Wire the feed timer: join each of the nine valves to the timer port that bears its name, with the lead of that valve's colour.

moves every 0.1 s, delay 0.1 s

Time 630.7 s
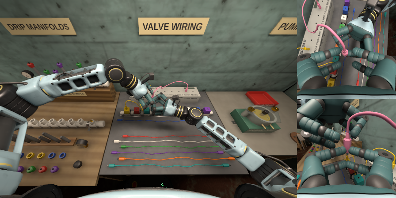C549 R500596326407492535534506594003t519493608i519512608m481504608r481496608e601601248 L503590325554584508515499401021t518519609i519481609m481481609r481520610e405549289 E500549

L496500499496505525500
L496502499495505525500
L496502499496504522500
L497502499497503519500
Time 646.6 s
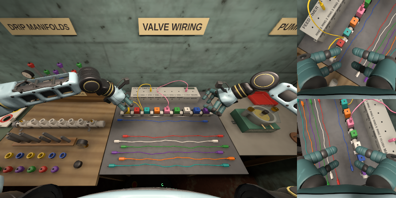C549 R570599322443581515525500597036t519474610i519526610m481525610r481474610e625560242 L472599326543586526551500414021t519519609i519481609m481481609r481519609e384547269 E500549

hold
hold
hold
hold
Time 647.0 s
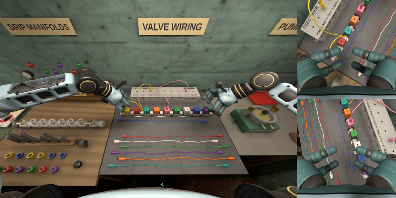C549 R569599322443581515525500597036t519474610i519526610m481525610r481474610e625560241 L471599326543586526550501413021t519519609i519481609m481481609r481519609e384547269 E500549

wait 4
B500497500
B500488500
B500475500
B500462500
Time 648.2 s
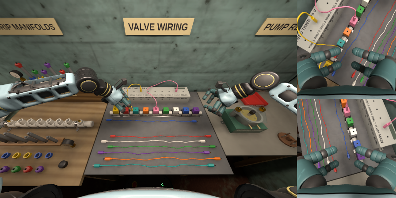C549 R570599322443581515525500597036t519474610i519526610m481525610r481474610e628560241 L471599326543586526550501413021t519519609i519481609m481481609r481519609e386547269 E500549

B500449500
B500456500
B500466500
B500478500
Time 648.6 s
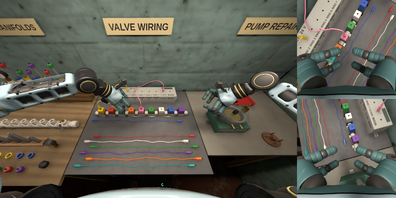C549 R569599322443581515525500597036t519474610i519526610m481525610r481474610e625560242 L470599326543587526550501413021t519519609i519481609m481481609r481519609e384547269 E500549

hold
hold
hold
hold
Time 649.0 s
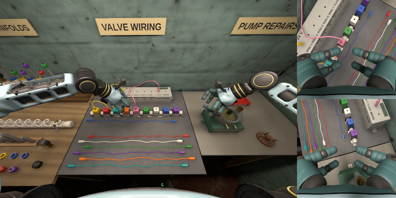C549 R569599322443581515525500597036t519474610i519526610m481525610r481474610e625560242 L470599326543586526550500414021t519519609i519481609m481481609r481519609e383547268 E500549

hold
hold
hold
hold
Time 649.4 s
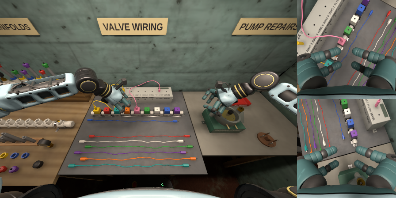C549 R569599322443581515525500597036t519474610i519526610m481525610r481474610e625560241 L471599326543586526550501413021t519519609i519481609m481481609r481519609e383547269 E500549

hold
R497501499499502499500t500504499i500496499m500496499r500504499 L492501499499499501500
R494504499498505498500 L484502499498497502500
R490507499496510497500m500496499 L470505499496494503500
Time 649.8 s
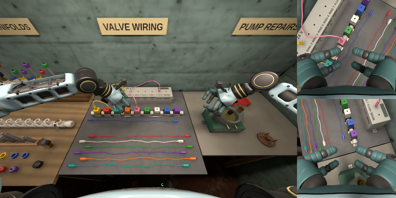C549 R569599322444581515526500596032t519476610i519524610m481524609r481476610e625561242 L470599326543587525551500414021t519519609i519481609m481481609r481519609e383547268 E500549

R485510499494514495500t500501499i500499499m500499499r500501499 L458507499495491504500
R481513499493518494500t500505497i500493496m500493496r500507496 L446510499494489505500
R479516499492520493500t500503500i500497500m500497500r500503500 L439511499493487506500
R479516499492521493500t500505497i500492496m500492496r500508496 L436512499492487507500
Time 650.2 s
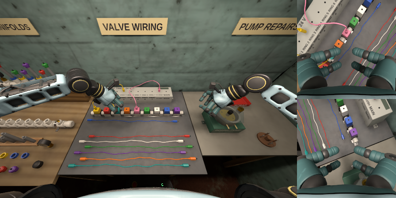C549 R565603322451585518541505591024t519480608i519520608m481520607r481480607e624564244 L456602326537590525559498419021t519519609i519481609m481481609r481519609e378549260 E500549

R478517499491522493500t500499501i500501501m500501501r500499501 L435512499491486507500
R478516500491522493500t500499502i500501502m500501502r500499502 L434512499491486508500
R478516500491522493500t500499502m500503503 L433512499491486508500
R478516500492522493500 L433512499491486508500
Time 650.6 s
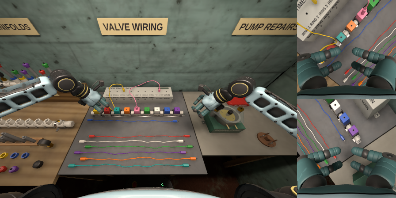C549 R558609323462591519562510578022t519481609i519518608m481518608r481482608e621571250 L435606326527594521571496429021t519519609i519481609m481481609r481519609e375550252 E500549

R478516500492522493500 L434512499491486507500
R478516500492522493500 L435513499492486508500
R478517500491522493500 L437514500492486508500
R479517500491522493500 L444520500491486508500
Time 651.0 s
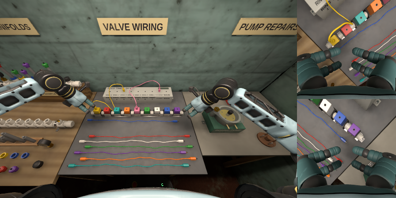C549 R552614323474595518580511559022t519481609i519519610m481519609r481481609e615578258 L414610326517598515581495441021t519519609i519481609m481481609r481519609e374551248 E500549

R480517500491522493500e483514519 L453527500490485508500e502499508
R482517500492522493500e475516524 L466535500490484509500
R484516500492522492500 L477539500491485509500
R488517500491522492500 L487536500493488508500
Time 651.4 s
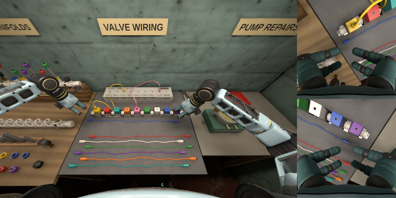C549 R546621323485598513593509537022t519481609i519519610m481519609r481481609e607584265 L399620326507600506590496456021t519519609i519481609m481481609r481519609e375552251 E500549

R492516500491521493500 L493528500495491506500e505501516
R495516499491520493500 L497517499497494503500e504499510
R497515499492519494500
R498512499494516495500 L500502498
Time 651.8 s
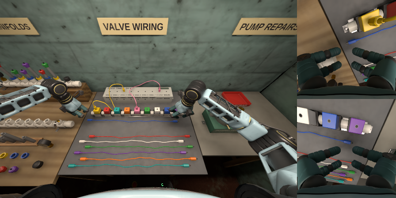C549 R543626323496600505599504514022t519481609i519519610m481519609r481481609e600587270 L396628326501600500594499466021t519519609i519481609m481481609r481519609e376552255 E500549

R499509499496512496500 L500500499
hold
hold
R501501499
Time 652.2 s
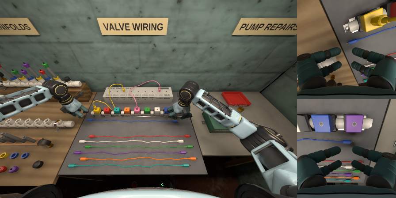C549 R543629323500600501600500501022t519481609i519519610m481519609r481481609e598588272 L396629326501600500594499466021t519519609i519481609m481481609r481519609e376552255 E500549

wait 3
L501499499
L502499499
hold
hold
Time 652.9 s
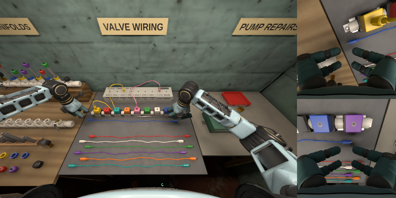C549 R543629323500600501600500500022t519481609i519519610m481519609r481481609e598588272 L396629326501600500594499466021t519519609i519481609m481481609r481519609e376552255 E500549

hold
R502500500t500505500i500494500m500495500r500505500 L501499500t500495500i500505500m500505500r500495500
L501499500500501501500
R503501500499501500500t500505500m500495500r500505500 L501500500i500505500m500505500
R503501500t500505500i500494500m500495500r500505500 L501501500500502501500t500495500i500505500m500505500r500495500
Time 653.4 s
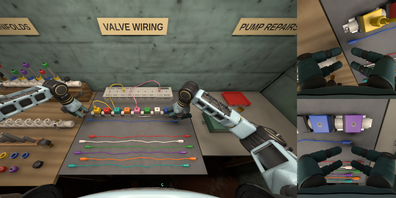C549 R543629323500600500600500500014t519485609i519515610m481515609r481485609e598588272 L396629326500600500594500466013t519515609i519485609m481485609r481515609e377552255 E500549

R503501500t500505500i500494500m500495500r500505500 L501501500t500495500i500505500m500505500r500495500
R503502501t500505500m500495500r500505500 L501501500500502500500i500505500m500505500
R503504501t500505500i500494500m500495500r500505500 L501503500500502500500t500495500i500505500m500505500r500495500
R503508500t500505500i500495500m500495500r500505500 L501507500500502500500t500495500i500505500m500505500r500495500
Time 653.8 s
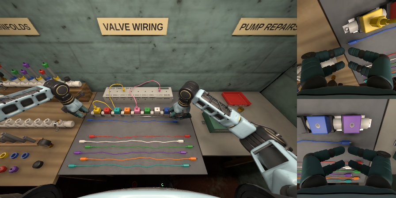C549 R544630324500600500600500500002t519491609i519509610m481510609r481490609e598588272 L396629327500600500593500464003t519510609i519490609m481490609r481511609e377552256 E500549

R503515500t500504500m500495500r500505500 L501514500t500495500i500505500m500505500
R502522499t500502499i500496497m500496498r500504498 L501521500t500499500i500502500m500502500
R501527499t500502498i500496497 L501526499t500498499i500503498m500503499r500498499
R501530499t500502498 L501529499i500504497m500503498r500497498
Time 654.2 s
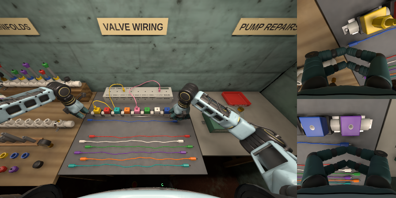C549 R544635324501600499600499500000t519494610i519506610m481506609r481494610e598590270 L397634327500600500593500462000t519506609i519493610m481494609r481507609e378554258 E500549

R500530499 L500529499
R500528499 L500527499
R500523498 L500522499
R501516498 L501516498
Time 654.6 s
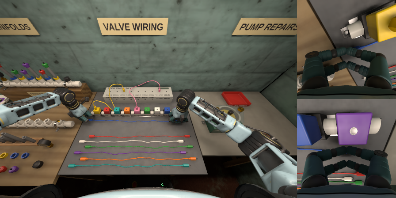C549 R544644324500600499600500500000t519494609i519506610m481506609r481494609e597593268 L396644327500600499593500463000t519506609i519494610m481494609r481507609e379557260 E500549

R501509494t500501499i500497498 L501509494i500503498
R501504490 L501504490t500499499
R501502484m500498499 L500501485i500502498
R500500481t500504497i500493494m500494495r500506495 L500500482m500502499r500498499
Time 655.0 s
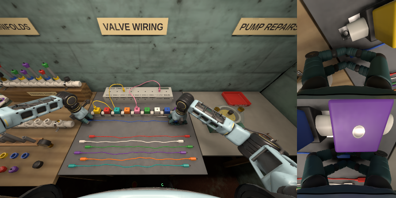C549 R544648322500600500600500499000t519494609i519506610m481506609r481494609e598593267 L397647325500600500593500462000t519506609i519494610m481494609r481507609e378557259 E500549

R500500479t500510491i500484485m500485486r500515486 L499500480
R500499479t500516484i500478474m500479475r500521475 L499501479m500502498
R500499479t500516483i500477472m500478473r500522473 L499501478
R501499479m500478474r500522474e510497492 L500501478r500498498
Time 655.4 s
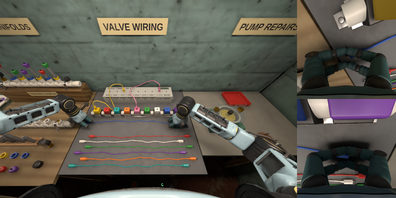C549 R544648316500600500600500500000t519495607i519504608m481504607r481495607e600594263 L396647319500600500593500462000t519506609i519493609m481494609r481507609e376557254 E500549

R500499482t500515486i500477473m500479476r500522475 L499501481500500500500t500498498i500504496m500503496r500496496
R500499485 L499501485i500505496m500504496r500495496
R500500490t500513488i500480477m500481479r500519479 L499501490
R500500495t500510491i500483482m500485484r500515484 Lt500500499i500503497m500502498r500497498
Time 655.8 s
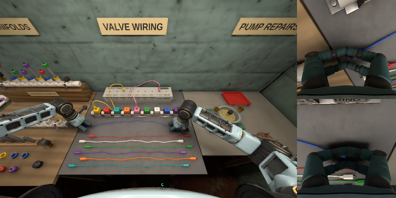C549 R544647310500600500600500500000t519496606i519504608m481504607r481496607e603593261 L396647314500600500593501462000t519505608i519494608m481495608r481506608e375556250 E500549

Rt500507493i500487486m500489488r500512488 Lr500498498
Rt500504496i500491491m500493492r500508492 L499501497500500500500i500502498m500501498
Rt500501498i500496495m500497496r500503496 Lr500498498
Rt500498501i500501499m500502500r500498500 Lt500500501i500501499m500501499r500499499
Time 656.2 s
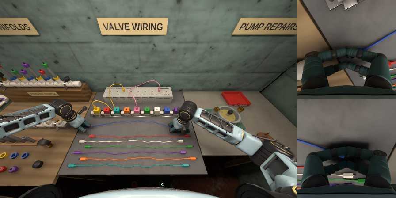C549 R544648310500600500600500500000t519494607i519505608m481505607r481495607e603593261 L396647313499600500592501462000t519506607i519494608m481495608r481507608e374556249 E500549

Rt500497501i500503500m500503501r500497501 Lt500500501r500498498
Rr500497501 Lt500500501
R499499499i500501500 Lt500500499i500502498m500501498
Rt500507495i500490491m500490492r500509492 Lt500500499r500499499
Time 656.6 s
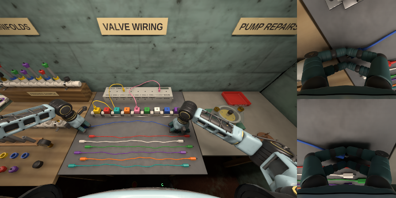C549 R544648310500600500600500500000t519492607i519507608m481508607r481492608e603593261 L396647313499600500592501462000t519506607i519493608m481494608r481507608e374556249 E500549

Rt500500502i500500502m500500502r500500502 Lt500501500m500500499
Rt500500502m500500502r500500502 Li500500499m500499500r500500499
Rt500495502i500505503m500505503r500495503
Rt500498499i500501499m500502499r500499499 Li500501499m500500499r500499499
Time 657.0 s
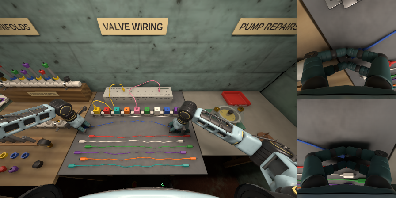C549 R544647310500600500600500500000t519492609i519507609m481507608r481493609e602593261 L396647313499600500592501462000t519507607i519493607m481494607r481508607e374556249 E500549

Rt500506494i500490490m500491491r500510491 Lt500499500
Rt500513488i500481480m500481481r500519481 L498500499r500498499
R500497500t500510491i500485485m500485486r500515485 L498498500t500501501i500501500m500499500r500499500
R500493501t500499499i500498497m500498497r500502496 L498494500t500506502i500495501m500493501r500505501
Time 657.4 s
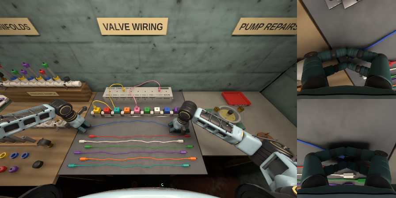C549 R544647310500600500600500500000t519494605i519504604m481505605r481495605e602593261 L396647313499600500592501462000t519507607i519493607m481495607r481508607e374556249 E500549

R500486501500499500500t500490503i500512503m500510503r500489502 L499487501500501500500t500510502i500490502m500488502r500510502
R500479501499498500500t500487504i500516505m500515504r500485504 L499480501499502500500t500510501i500489501m500487501r500510501
R500479501498493499500m500513504r500487504 L500479501498506502500i500493501m500490502r500507501
R501484501497487497500t500495502i500508503m500508503r500493503 L502482501497512504500t500502500m500496500r500503500
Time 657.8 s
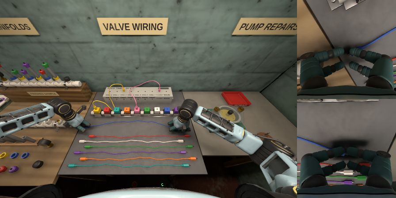C549 R544643310500600499600500501014t519484608i519514607m481514607r481486607e603592263 L396643314499600500592501461016t519517609i519484609m481484609r481516609e374555248 E500549

R501490500496482496500t500499501i500502501m500502501r500498501 L503488500496517506500m500499500
R502494500495479495500t500501501 L503493500496520507500m500501500r500499500
R502497500495477495500t500501500i500499500m500499500r500501500 L503495500495521507500t500499500e504497514
R502497500495477495500t500501500 L502497499495522507500
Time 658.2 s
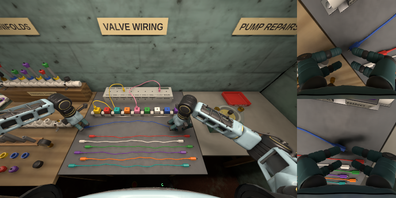C549 R544640311505600495598496520020t519482609i519518609m481518609r481481609e601590266 L396640314492600496583504445018t519517609i519483609m481482609r481518609e375555250 E500549

R501498499494476495500t500501500i500499500m500499500 L503497499495522508500m500501500
R501498500494476495500t500501500r500501500 L502497498495522508500i500501500m500501500r500499500
R501498500494476494500t500501500e493492514 L503497499495522508500
R501498500495477495500t500501500i500499500m500499500r500501500e495487516 L503497499495522508500
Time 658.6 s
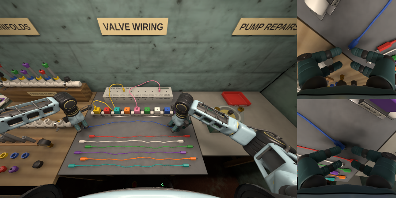C549 R545639311513599491589493546018t519483609i519517609m481518609r481483609e599589270 L397639314483598494567507426017t519517609i519483609m481483609r481517609e376554254 E500549

R501498500495477495500e497484517 L503498499495522508500
R502498499495477495500e497482517 L503498499495523508500
R502498499495476495500 L503497498495523508500
R502498499494476495500e495486514 L503497498495522507500
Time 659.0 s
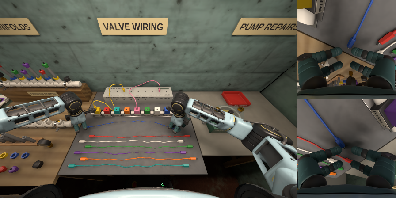C549 R545639311521597490573491568017t519483609i519516609m481517609r481483609e598584275 L397638314473596494545507411017t519517609i519484609m481484609r481516609e377554256 E500549

R502498499494476495500e494485515 L503497498495522507500
R502498499494477494500e494484515 L503498498495522508500
R501498499495477494500e494482515 L503498499495522508500
R501497499495477495500 L503498498495522508500
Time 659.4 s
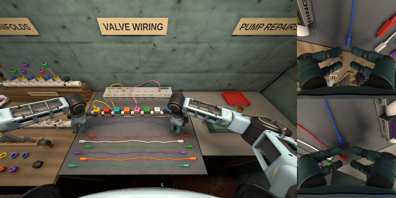C549 R546638311530595491552492585017t519484609i519516609m481517609r481483609e596579280 L398638313464593497521505402017t519517609i519484609m481484609r481516609e378554258 E500549

R501497500495476495500e494485512 L503497498496520507500
R502498499494476495500e494484512 L502498498497516505500
R502498499494477495500 L501498499498511504500
R502498499494477495500
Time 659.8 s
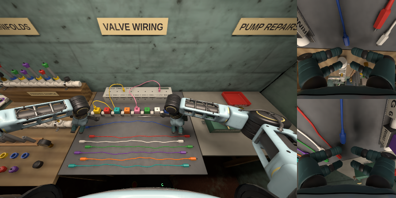C549 R546637311537593494527495596017t519484609i519516609m481517609r481483609e594574283 L398637313457590501500501400017t519517609i519484609m481484609r481516609e378554259 E500549

R501498499495479495500
R501499499496482496500 L501499499
R501499499498488497500
R501499499
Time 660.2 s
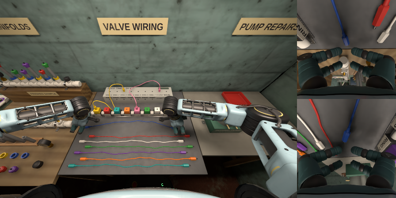C549 R546637311543590498505500600017t519484609i519516609m481517609r481483609e593573285 L398637313455590502496500400017t519517609i519484609m481484609r481516609e378554259 E500549

hold
hold
hold
L502500499500497500500
